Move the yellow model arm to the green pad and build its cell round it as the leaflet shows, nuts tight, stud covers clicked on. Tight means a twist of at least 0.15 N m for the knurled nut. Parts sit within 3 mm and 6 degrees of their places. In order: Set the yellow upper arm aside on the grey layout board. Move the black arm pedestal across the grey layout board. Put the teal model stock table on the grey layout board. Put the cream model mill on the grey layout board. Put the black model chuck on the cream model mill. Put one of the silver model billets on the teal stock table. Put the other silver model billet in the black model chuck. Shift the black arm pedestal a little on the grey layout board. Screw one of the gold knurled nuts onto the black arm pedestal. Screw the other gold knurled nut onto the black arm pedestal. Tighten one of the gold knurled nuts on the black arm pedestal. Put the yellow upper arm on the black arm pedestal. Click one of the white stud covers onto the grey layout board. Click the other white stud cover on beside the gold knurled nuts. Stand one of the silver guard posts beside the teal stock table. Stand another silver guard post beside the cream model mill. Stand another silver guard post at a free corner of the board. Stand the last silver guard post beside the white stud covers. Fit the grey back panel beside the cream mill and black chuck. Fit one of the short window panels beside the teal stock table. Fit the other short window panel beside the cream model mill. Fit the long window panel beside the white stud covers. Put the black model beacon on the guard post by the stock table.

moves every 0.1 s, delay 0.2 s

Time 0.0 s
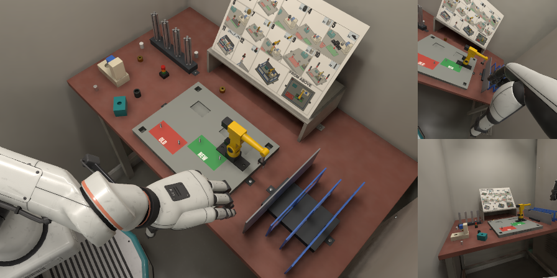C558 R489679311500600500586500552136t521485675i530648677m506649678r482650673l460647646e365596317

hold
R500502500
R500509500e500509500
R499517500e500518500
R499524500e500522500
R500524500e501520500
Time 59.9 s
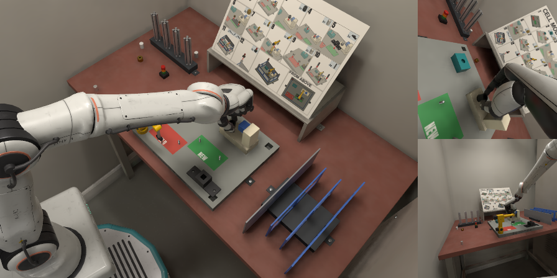C558 R521719399528596495528497596006t521548676i522586677m510564589r486561579l469559572e417618318

R499505499
R498504499t503512496i502488496
R499502499t502510497i501489497
Rt502505498i501494498
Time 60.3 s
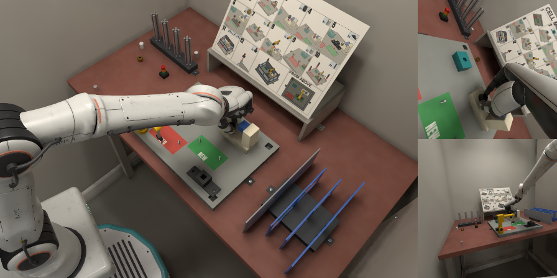C558 R521722399528596495528497596006t521548676i522587677m510564589r486561579l469559572e418618319

Ri501495499
Rt501504499
Rt500503499i500497499
R499498499t500501500i500499500
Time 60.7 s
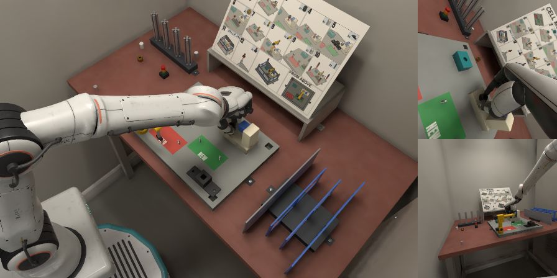C558 R521722399528596495528497596007t522548676i522588678m510564589r486561579l469559572e418618319

Rt500499500i499500500
Rt500498500i500501500
Rt500498500i500501499
Rt500497500i500502499
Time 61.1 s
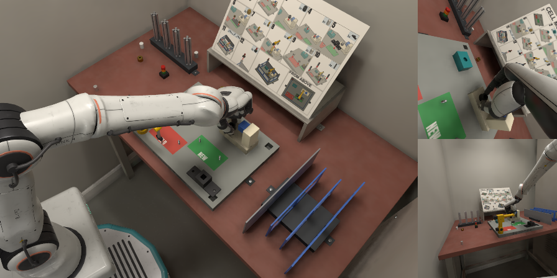C558 R521722399528596495528497596009t521546676i522589678m510564589r486561579l469559572e418618319

R500498499i500503500
R500497499t500497500i500502500m500498504r500498503l501498503
R500490499t500497501i500501501m500497506r500496505l501496504
R499478500m499498511r500497509l501497507
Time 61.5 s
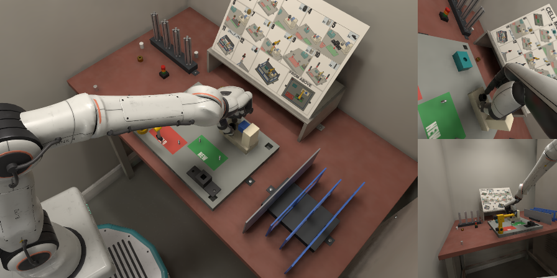C558 R521721399528596495528497596013t521543676i522592677m510563591r486560581l469558573e418618319

R491470508500501502500m499501507r500499505
R477468522501502504500t500499500m500500505r500500504l501500503
R466472534501503505500i499500500m500500503r500500503l501500502
R460479541501504506500m500500503l500500502
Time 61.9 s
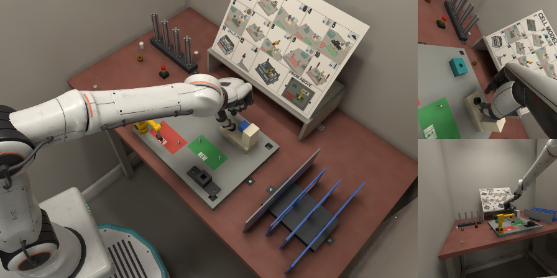C558 R515709406525597495530497595015t521541677i522593678m509562599r486558588l470556579e414617318

R458485543502504507500m500500503r500500503l500500502
R457487543503504507500m500500503r500500503l500500503
R458487542503504507500m500500503r500500503
R461488540502504506500m499501503r500500503l501500503
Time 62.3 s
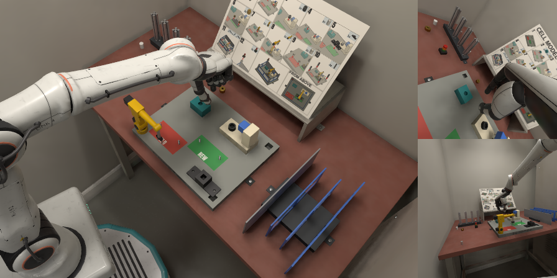C558 R496703425515599496536498593015t521540677i521593678m509561603r486557592l469556582e410616320

R464489536502503505500
R472491527502502504500
R482494517m500500501
R492497506
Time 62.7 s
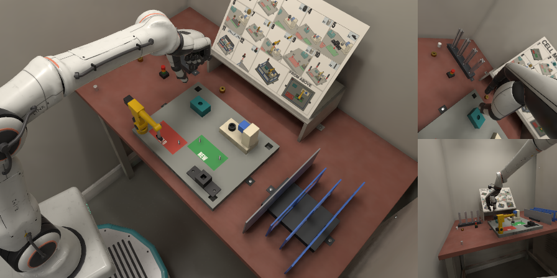C558 R483699438509600497540499591016t521540677i521593678m509562605r486557594l470556585e409617325

hold
R500499498
hold
B503502500
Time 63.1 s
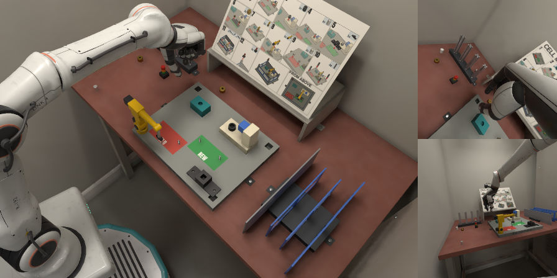C558 R481698441508600498540498591016t521540677i521593678m509561605r486557594l470556585e409617325

B512508500
B525517500
B537524500
B542527501
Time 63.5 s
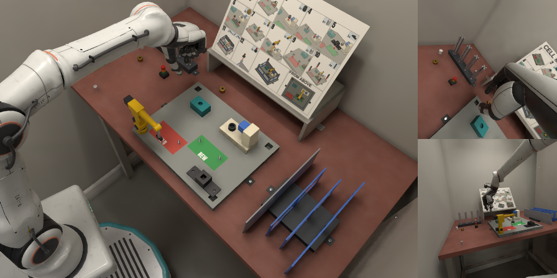C558 R484698448508600499540498591016t521540677i521593678m509561605r486557594l470556585e411617331

B540526501
B531521500
R499497497501500500500 B519513500
hold
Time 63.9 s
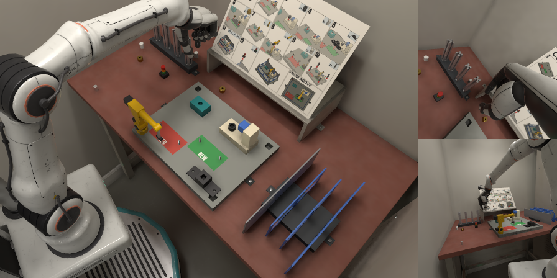C558 R492699465508600498540499592016t521540677i521593678m509561605r486557594l470556585e420617349

hold
hold
hold
hold
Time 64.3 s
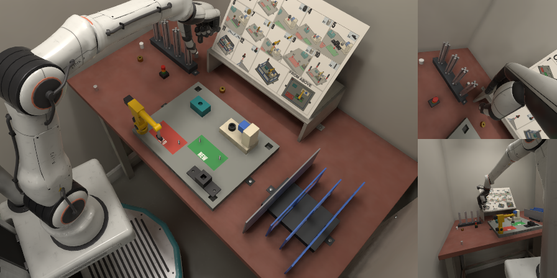C558 R492698466508600499540498592016t521540677i521593678m509561605r486557594l470556585e420617350

hold
hold
R495494510500498500500t500503500i500497500
R490489525500495501500t501503499i501496499r500500499
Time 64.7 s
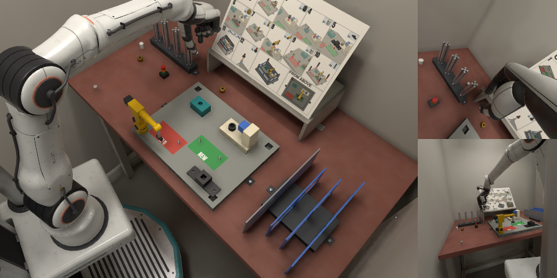C558 R492698466508600499540498592016t521540677i521593678m509561605r486557594l470556585e420617350

R484486540500490501500t501508498i501491498m500500497r500500497l500500498
R480486550501486501500t500502499i500497499m500501500r499500500l500499500
R478492555501484502500t500506499i500493499m500500498r500500498l500500498
R477500556501483503500t501510498i502490497m500500496r500500496l501501496
